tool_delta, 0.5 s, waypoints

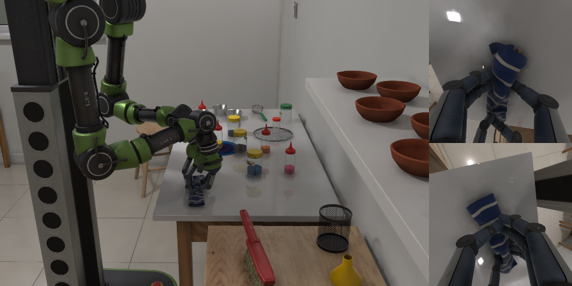R -74 690 1316, -42 91 4, -88 -41 22, 0, tips 0 -4 144, 12 6 145, -12 5 146. L -66 710 1409, -7 98 -18, 100 7 0, 24, tips 0 21 144, 12 -21 146, -12 -21 146. Base. Camera 728, 0 37 93, 100 1 0

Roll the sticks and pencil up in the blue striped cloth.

R505500500t500503498i500498499m500497499 L500500501500500500499t500501500i500500500m500500500 B500500500
